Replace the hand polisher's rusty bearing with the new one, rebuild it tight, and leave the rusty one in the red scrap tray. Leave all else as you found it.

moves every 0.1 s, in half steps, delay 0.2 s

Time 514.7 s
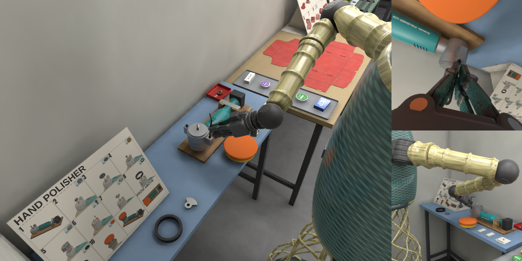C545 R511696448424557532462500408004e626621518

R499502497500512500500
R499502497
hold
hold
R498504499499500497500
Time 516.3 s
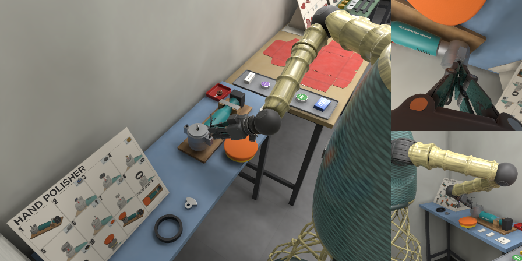C545 R511697448430558541449500414004e618625516

R495504496497524497500e456526486
R494504498497524497500e458522487
R495506496497524497500e458524487
R494506498497524497500e461524486
R496506499497522497500e465524485
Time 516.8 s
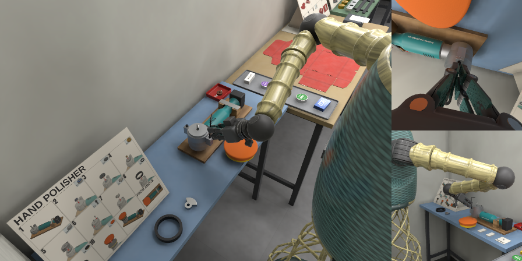C545 R510697447441560554432500426004e607631513

R496506499497522497500e467524485
R496506501497522497500e469524484
R496506501497520497500
R497506501498514499500
hold
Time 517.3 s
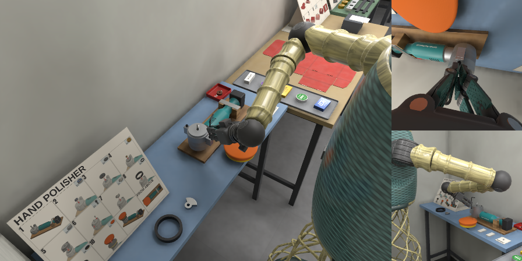C545 R509697446454562564419500442004e597637510

R499506502498502499500
hold
hold
hold
R499504502499500497514
R499504502499500497510
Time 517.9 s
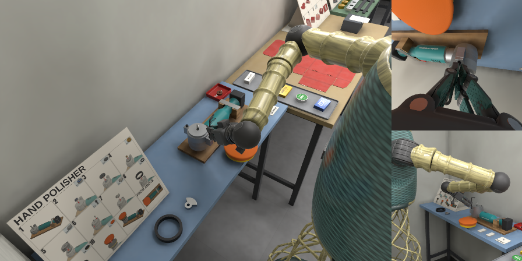C545 R509697446458562567415499447004e595639508

hold
hold
hold
hold
hold
